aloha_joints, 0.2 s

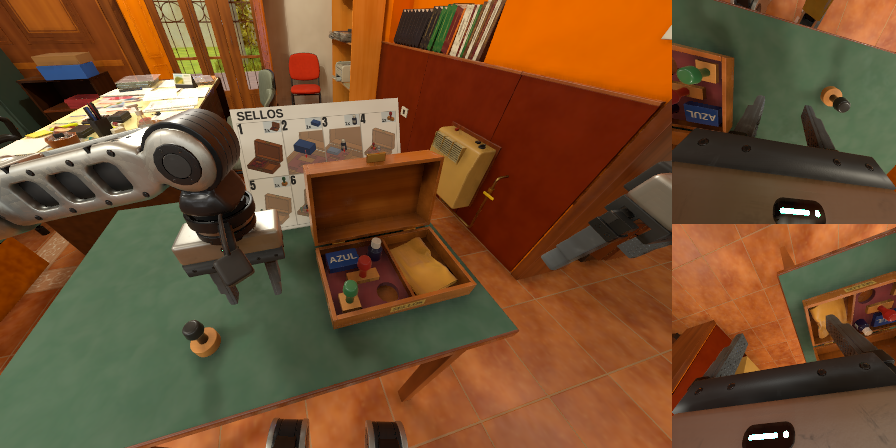R joints 101 90 -76 133 -79 98 -146, 314 -330 201, 20 4 -98, -18 98 1, 110. L joints 82 43 -74 130 98 -100 103, 297 125 127, -9 -4 -100, -26 96 -1, 52. Torso joints 327. Base. Camera 123 2 425, 73 1 -68, 2 -100 0
[1.434, 0.757, -1.291, 2.277, 1.707, -1.746, 1.794, 0.47, 1.769, 1.568, -1.328, 2.316, -1.378, 1.714, -2.551, 1.00, 0.327, 0.000, 0.000, 0.000]

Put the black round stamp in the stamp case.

[1.400, 0.914, -1.266, 2.338, 1.734, -1.746, 1.700, 0.47, 1.769, 1.568, -1.328, 2.317, -1.379, 1.715, -2.550, 1.00, 0.327, 0.000, 0.000, 0.000]
